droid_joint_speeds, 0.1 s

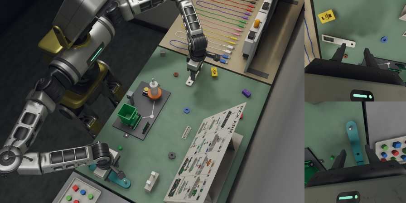R joints 110 78 -125 123 -95 75 -136, 340 -331 83, 0 0 -100, 0 -100 0, 58. L joints 104 51 -113 101 -84 77 48, 450 250 122, 0 0 -100, 1 -100 0, 56. Torso joints 400. Base. Camera 739 -546 1231, -31 43 -85, 88 48 -7

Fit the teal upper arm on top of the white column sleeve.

[-0.50, -0.09, 0.10, -0.13, -0.26, -0.31, 0.06, 0.47, 0.01, 0.00, 0.00, 0.00, 0.01, 0.01, 0.00, 0.49, -0.005, 0.000, 0.000, 0.00]
